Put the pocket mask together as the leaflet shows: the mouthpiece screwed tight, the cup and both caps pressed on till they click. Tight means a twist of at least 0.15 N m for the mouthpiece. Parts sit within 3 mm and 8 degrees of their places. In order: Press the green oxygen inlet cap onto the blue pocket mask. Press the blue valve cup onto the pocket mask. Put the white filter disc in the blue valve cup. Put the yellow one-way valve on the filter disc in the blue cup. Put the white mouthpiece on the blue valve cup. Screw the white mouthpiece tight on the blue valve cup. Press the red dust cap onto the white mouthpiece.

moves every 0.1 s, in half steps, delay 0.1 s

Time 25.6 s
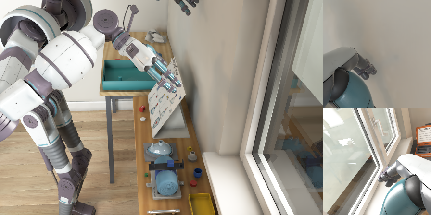C533 R510632506574564522525504403119t521487652i530630654m506630655e379654466 L538622649580557479471505404119t521513652i530370654m506370654e461555735

Re502502500
hold
L496492500
R496494500500500500500
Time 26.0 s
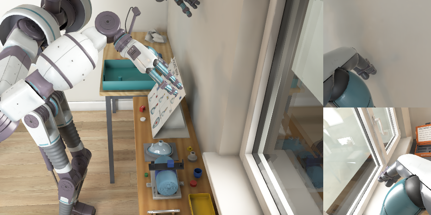C533 R511634506573564522525505403119t521487652i530630654m506630655e379654466 L539624649579558479471505404119t521513652i530370654m506370654e462556735

Rm500499500
Ri497500500m500482500
Ri494500500m500450485
Ri493500499m502434457
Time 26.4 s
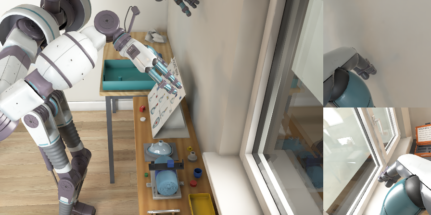C533 R510634506573564522525505403119t521486652i529630654m506625655e379654466 L539623649579557479471505404119t521513652i530370654m506370654e462556735

Ri495500499m503449443
Rm503477458
hold
Rm500499494
